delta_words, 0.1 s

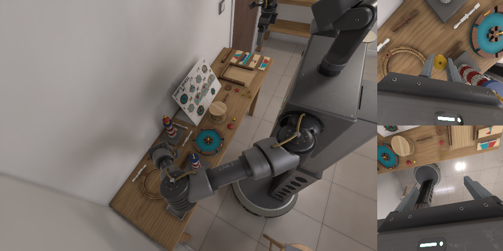R 307 615 910, 0 100 0, 49 0 87, 110. L -228 965 412, -4 94 34, 100 1 7, 30. Base. Camera 1118, -12 84 53, 99 14 0

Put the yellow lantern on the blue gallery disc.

R right 1 L right 24 up 48 near 8 cw 1 tipright 1 close 11 B500500500
